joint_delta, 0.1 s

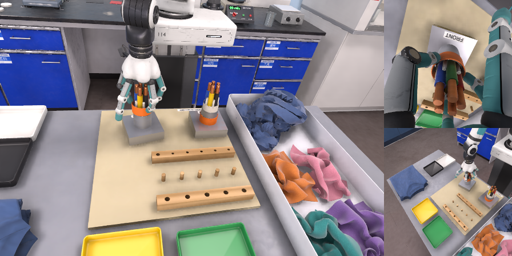R joints 22 16 139 -1 25 -87, 374 -131 129, 0 -1 -100, 42 91 -1, 55, tips 0 -34 146, 98 -32 141, 21 30 146, -22 29 147, -89 -29 145. Torso joints 756. Camera 995 -156 548, -74 23 -63, 21 97 11

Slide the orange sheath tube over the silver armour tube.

R500506501500493500485t500508497i502499499m494494497r505492497l500500500
